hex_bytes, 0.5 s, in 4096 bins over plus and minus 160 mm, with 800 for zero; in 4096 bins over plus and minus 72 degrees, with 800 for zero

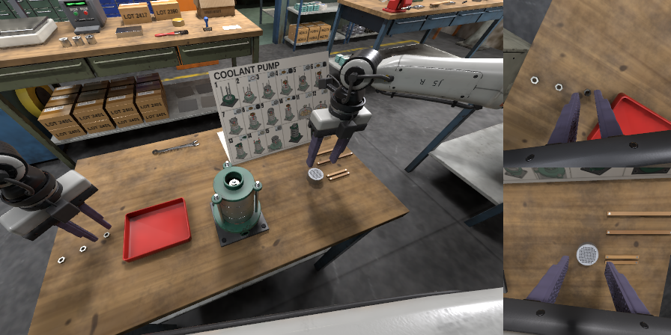R 207 422 377, 0 100 0, 98 0 21, 64. L -388 475 186, 0 100 0, 50 0 87, 26. Base. Head -7 50. Camera 516, 0 77 64, 100 0 0

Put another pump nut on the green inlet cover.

80080080080080080080D8048098ED800800800D49800800800800800
